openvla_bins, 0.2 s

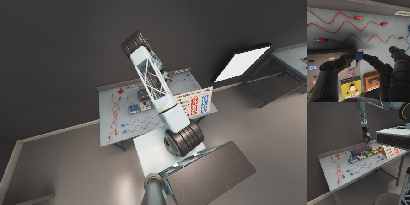R 114 -260 1229, 22 24 94, 94 -31 -14, 22, tips 0 -23 176, 30 95 176, 0 22 178, -30 95 177. Camera 1894, 0 -53 -85

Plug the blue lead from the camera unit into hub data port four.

130 131 135 129 137 151 12 128 128 128 128 128 128 128 128 128 128 128 128
